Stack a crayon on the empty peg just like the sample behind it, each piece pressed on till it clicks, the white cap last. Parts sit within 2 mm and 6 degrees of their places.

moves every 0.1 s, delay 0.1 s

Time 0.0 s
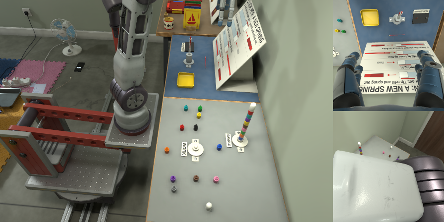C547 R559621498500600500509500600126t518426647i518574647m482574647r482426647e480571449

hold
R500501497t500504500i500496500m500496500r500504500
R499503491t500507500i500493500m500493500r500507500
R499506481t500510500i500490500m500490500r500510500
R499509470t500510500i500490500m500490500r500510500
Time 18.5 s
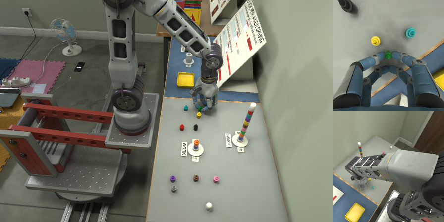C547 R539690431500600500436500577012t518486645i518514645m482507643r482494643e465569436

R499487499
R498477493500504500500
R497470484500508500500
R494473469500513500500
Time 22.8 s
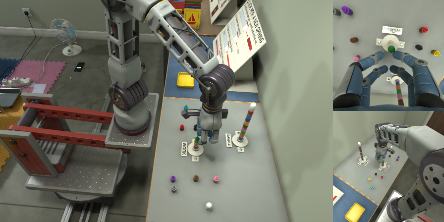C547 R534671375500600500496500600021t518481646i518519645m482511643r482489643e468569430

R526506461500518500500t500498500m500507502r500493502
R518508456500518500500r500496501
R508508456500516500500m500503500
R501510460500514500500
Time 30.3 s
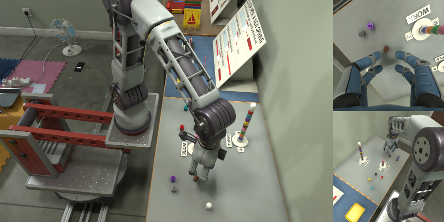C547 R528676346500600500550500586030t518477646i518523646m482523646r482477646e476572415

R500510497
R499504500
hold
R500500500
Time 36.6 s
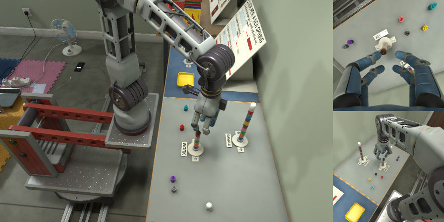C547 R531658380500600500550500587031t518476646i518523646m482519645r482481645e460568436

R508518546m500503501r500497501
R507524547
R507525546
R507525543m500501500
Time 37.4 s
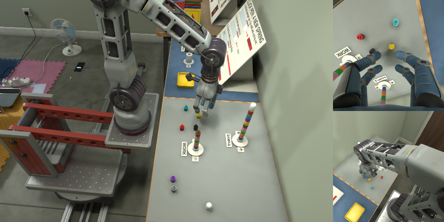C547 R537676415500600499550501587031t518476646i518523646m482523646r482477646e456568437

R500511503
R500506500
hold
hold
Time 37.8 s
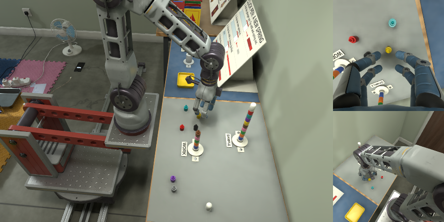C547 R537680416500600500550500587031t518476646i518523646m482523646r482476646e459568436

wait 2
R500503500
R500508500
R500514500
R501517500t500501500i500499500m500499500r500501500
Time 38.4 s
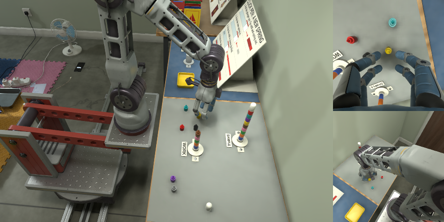C547 R537683416500600500550500587031t518476646i518523646m482523646r482476646e460568436

R501517500t500504500i500495500m500495500r500505500
R500514501t500508500i500492500m500492500r500508500
R499509500t500510500i500490500m500490500r500511500
R500505499t500501500i500498500m500498500r500502500
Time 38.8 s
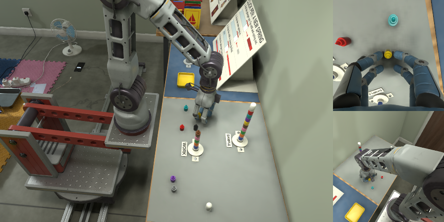C547 R537689416500600500550500587020t518482646i518518646m482518646r482482647e464569435

R500502499t500504499i500492498m500492498r500508498
Rt500507497i500488495m500489495r500511495
Rt500510497i500486495m500487495r500513495
hold
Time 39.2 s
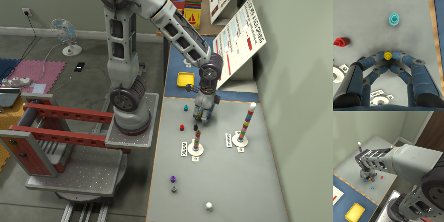C547 R537690416500600500550500587013t518485646i518514646m482508643r482492644e465569435

R500499500
R500495500
R499488499500501500500
R497479491500502500500
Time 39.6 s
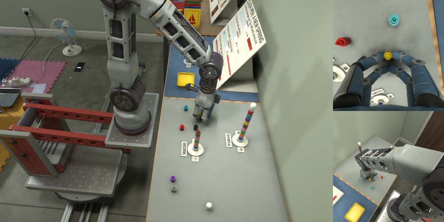C547 R537689416500600500550500586012t518485646i518514646m482506643r482494643e465569435

R496473482500504500500
R495469472500506500500
R495468464500508501500
R493469459500509501500
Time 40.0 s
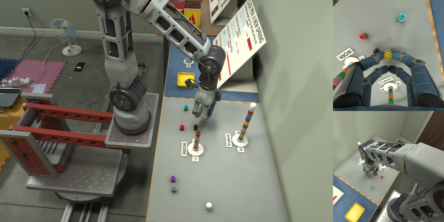C547 R535676407501600500556500583012t518485646i518514646m482506643r482494643e458568437

R493470458500509500500
R492471458499509500500
R492473460499508501500
R493477464499507501500
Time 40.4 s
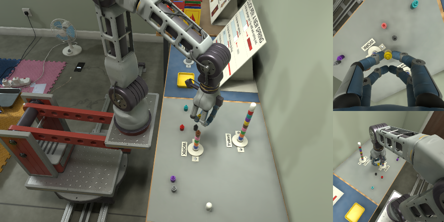C547 R532663389500600500567499574012t518485646i518514646m482506643r482494643e457568438

R495481469499505500500
R496488475500503500500
R497494481
R498501489
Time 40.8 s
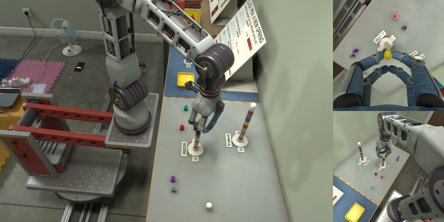C547 R530656376500600501572499570012t518485646i518514646m482506643r482494643e460568436

R499505496
R500505500
hold
hold
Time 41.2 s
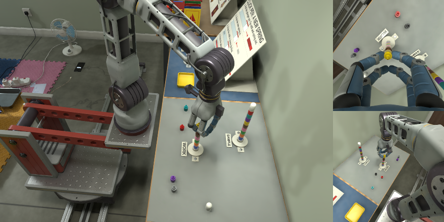C547 R529658374500600500572500570012t518485646i518514646m482506643r482494643e461568434

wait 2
R501503500
R501506500
R501508500
R500508500
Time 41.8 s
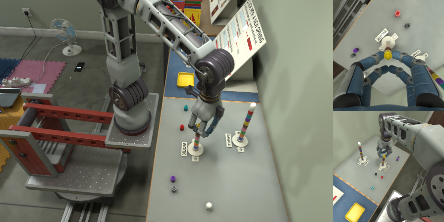C547 R530659374500600500572500570012t518485646i518514646m482506643r482494643e462568434

R499508500
R500508500
R500506500
R500505500
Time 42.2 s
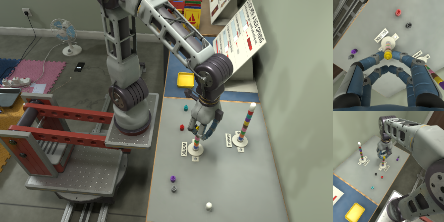C547 R530662374500600500572500570012t518485646i518514646m482506643r482494643e463568433

R500504500
R500504500
R500503500
hold
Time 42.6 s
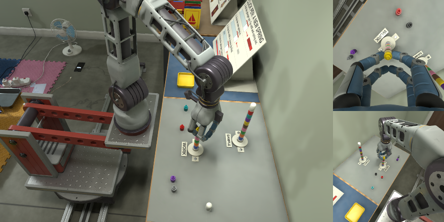C547 R530664374500600500572500570012t518486646i518514646m482506643r482494643e463568433

hold
R500502500t500504498i500494498m500498499r500502499
Rt500499500i500499500m500499500r500501500
Ri500501500m500501500r500499500
R500501501
R500494500t500499500i500501500m500501500r500499500
R500488498i500501500m500502500r500498500
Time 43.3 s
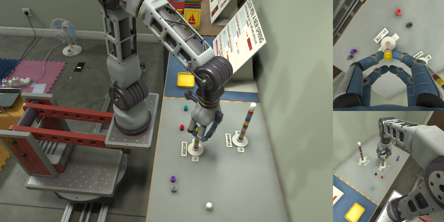C547 R530664374500600500572500570015t518484646i518515646m482508643r482493643e463569433

R499485491500503500500t500495500i500505500m500506501r500494501
R499487482500506500500t500493500i500509500m500511502r500488502
R497498469500509500500t500495500i500507500m500512502r500488502
R494509459500512500500m500509502r500491502
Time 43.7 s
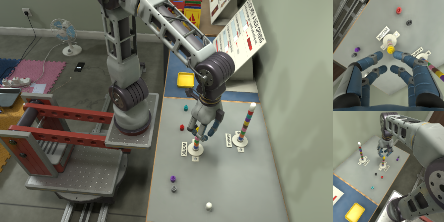C547 R529658370500600500575500567024t518479646i518520646m482513644r482487644e463569432

R488517458499513500500t500499500i500501500m500506501r500494501
R480520464499512501500m500503501r500497501
R469520476499508501500
R460519487
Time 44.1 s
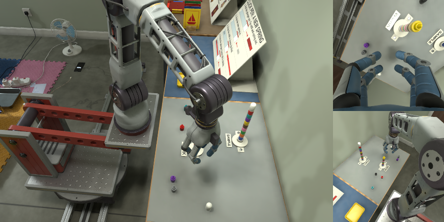C547 R524664353500600500585500552031t518477646i518524646m482522646r482478646e470570423

R458518496m500501500r500499500
R461519500500500500500
R471519501
R482519501
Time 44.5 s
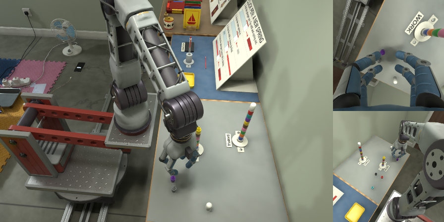C547 R507673350500600500587500550031t518476646i518524646m482523646r482477646e466569425

R492516502
R498510501
R500505500
hold
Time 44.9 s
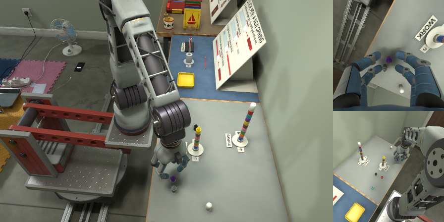C547 R502679350500600500587500550031t518476646i518524646m482523646r482476646e466569424

hold
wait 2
R501504500
R501508500
R500514500
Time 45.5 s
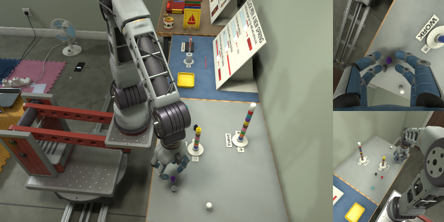C547 R502681350500600500587500550031t518476646i518524646m482523646r482476646e466569423

R500517500t500501500i500499500m500499500r500501500
R500516500t500505500i500495500m500495500r500505500
R500513501t500508500i500492500m500492500r500508500
R500510501t500510500i500490500m500490500r500511500
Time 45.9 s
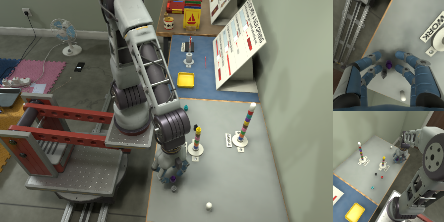C547 R502687351500600500587500550028t518478646i518522646m482522646r482478646e468570420

R500506500t500502499i500497499m500497499r500503499
Rt500505498i500492497m500492497r500508497
Rt500507497i500489495m500488495r500512495
hold
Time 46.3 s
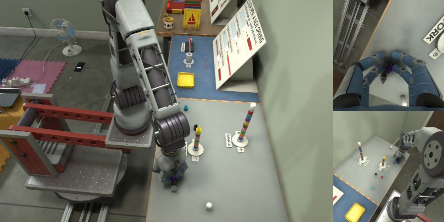C547 R502690351500600500587500550013t518485645i518514645m482516646r482485646e469570418

hold
Ri500498500m500489496r500511496
hold
hold
R501495500
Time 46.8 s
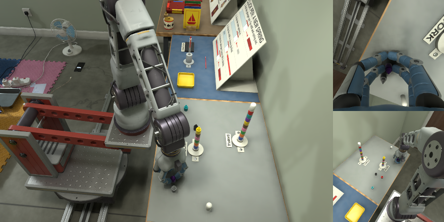C547 R502690351500600500587500550000t518492644i518506643m482514645r482486646e469570418

R502488501t500499500i500501500m500491497r500509497
R505478506t500501499i500499499m500489496r500511496
R509470513i500498499
R514465520
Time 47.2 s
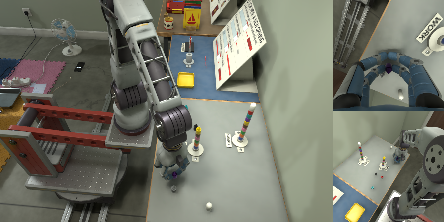C547 R504683353500600500587500550000t518491643i518506642m482514645r482486646e467570422

R519463525t500501500
R521462528
R521464531
R521467531
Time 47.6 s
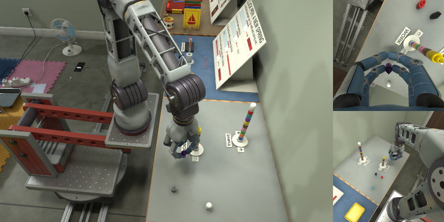C547 R512667364500600499587501550000t518491644i518505642m482514645r482486646e461568433

R520470529
R519474526
R517479523
R514486518
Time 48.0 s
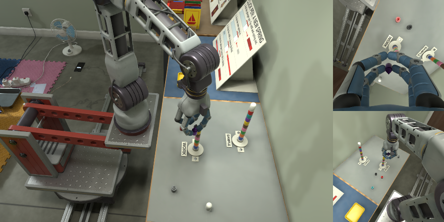C547 R520654376500600499587501550000t518491644i518505642m482514645r482486646e456569440

R510493513
R506500508
R502505504
hold
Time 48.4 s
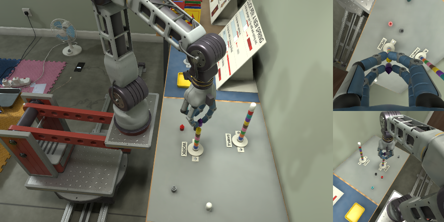C547 R524652381500600500587500550000t518491644i518505642m482514645r482486646e454569441

hold
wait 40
R500501500
R501504500
R501507501
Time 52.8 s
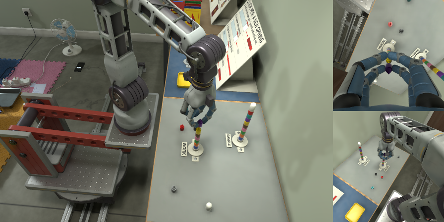C547 R524653381500600500587500550000t518491644i518505642m482514645r482486646e454569441

R500508501
R499508501
R500508500
R500508500
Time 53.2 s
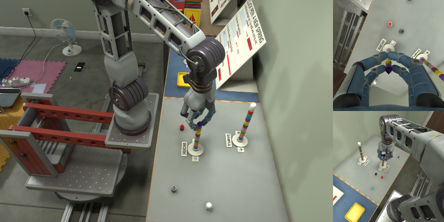C547 R524656381500600500587500550000t518491644i518505642m482514645r482486646e455569440

R500507500
R500506500
R500505500
R500504500
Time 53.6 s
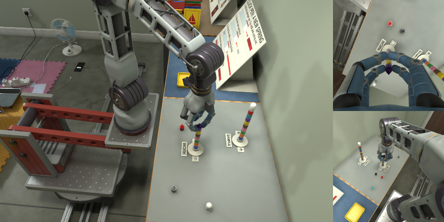C547 R524659381500600500587500550000t518491644i518505642m482514645r482486645e455569440

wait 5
Rt501500500i500500501m500491497r500510497
R500502500t500495501i500507502m500497499r500503499
Rt500488503i500514504m500506501r500494501
R500501500t500486502i500517503m500509501r500491501
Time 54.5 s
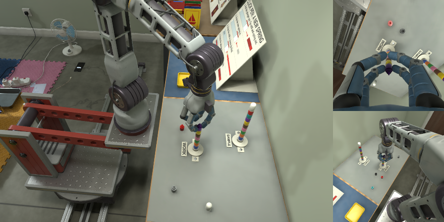C547 R524659381500600500587500550004t519489644i518509644m482515645r482485645e455569440

R500496500t500490502m500509501r500491501
R499491502
R496492510m500502500r500498500
R493496520
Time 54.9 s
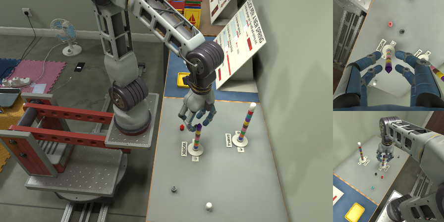C547 R524657382500600500587500550030t519477647i518523646m482524646r482476646e455569440

R488505531
R485513539
R487518543
R493521544
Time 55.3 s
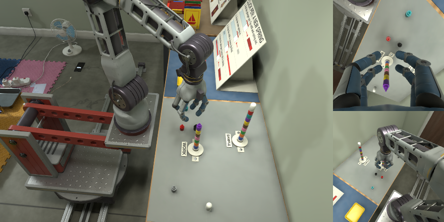C547 R519660396500600500587500550031t519476647i518524646m482524646r482476646e445570446

R501523544
R507523543
R510522540
R511521534
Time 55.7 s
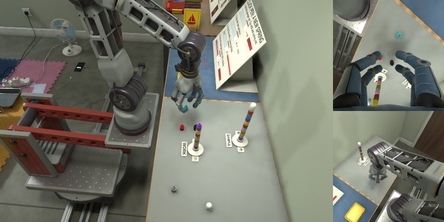C547 R519670415500600499587501550031t519476647i518524646m482524646r482476646e437571445

R509520524
R505518515
R503514507
R501509502
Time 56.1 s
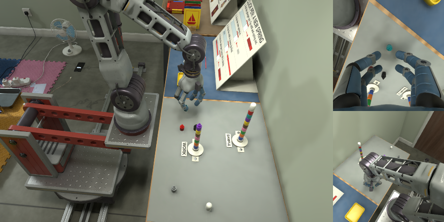C547 R522678425500600500587501550031t519476647i518524646m482524646r482476646e441570440

R500505500
hold
hold
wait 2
R500504501
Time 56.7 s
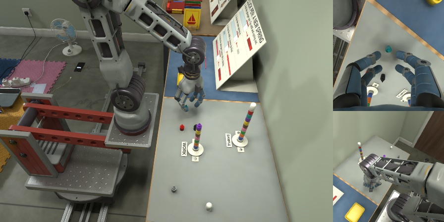C547 R522680425500600500587500550031t519476647i518524646m482524646r482476646e442570439

R500508501
R500513500
R500516499t500502500i500499500m500499500r500501500
R499517500t500506500i500496500m500495500r500505500
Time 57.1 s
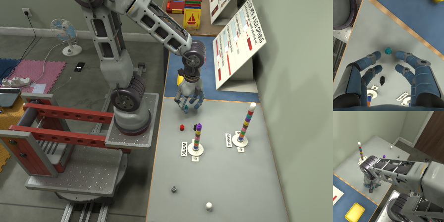C547 R522684425500600500587500550031t519476647i518524646m482524646r482476646e444570439

R500514500t500509500i500492500m500492500r500508500
R500509500t500508500i500490500m500490500r500511500
R500505500t500506500i500491500m500496500r500505500
R500502500t500504500i500495500m500496500r500505500
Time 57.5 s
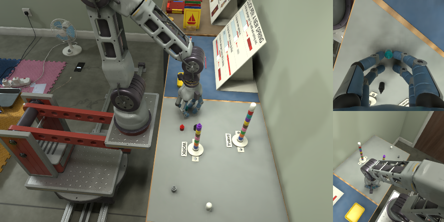C547 R522690425500600500587500550015t519485647i518516647m482516646r482485647e449569438

R500501500t500502499i500498499r500502499
Rt500506498i500493497m500494498r500506498
Rt500509496i500488495m500490496r500510496
R500500500t500510495i500486494m500489495r500511495
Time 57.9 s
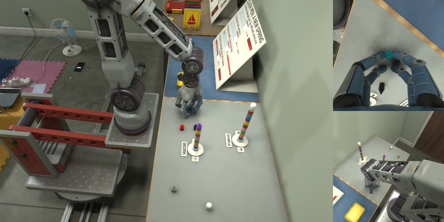C547 R522690425500600500587500550013t519486647i518515647m482511645r482490645e449569438

R500495500t500511496i500485495m500491497
R500488498m500494498r500506498
R498478491500503500500
R495470483500507500500t500510496i500485494
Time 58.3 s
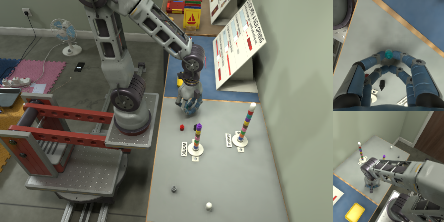C547 R522686424500600500587500549012t519487647i518515647m482506644r482494644e447569438

R492467472500512500500
R490469463500515500500
R488469459499516501500
R489468458499517501500
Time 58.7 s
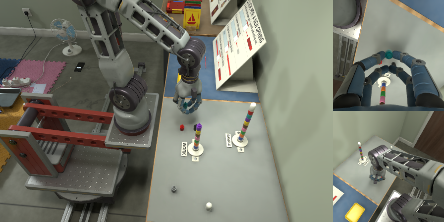C547 R519672411501600501595499532012t519487647i518515647m482507644r482494644e439571444

R495468456499517501500
R502468455499516501500
R509470456499516500500
R514471458500516500500
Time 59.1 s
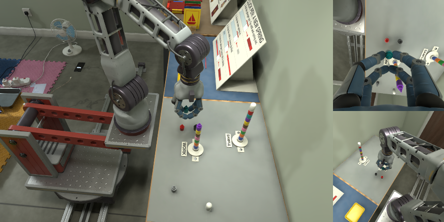C547 R517658392500600500600500508012t519487647i518515647m482507644r482494644e444570448

R515474462500514501500
R514479467499510501500
R511486474499505500500
R508494481499502500500
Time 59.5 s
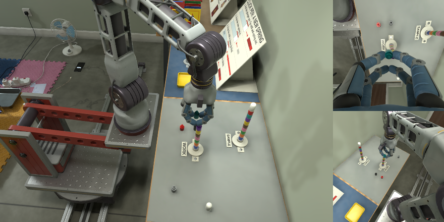C547 R524648377500600500599500490012t519487647i518515647m482507644r482494644e455569441

R505502490
R503506496
R501505500
hold
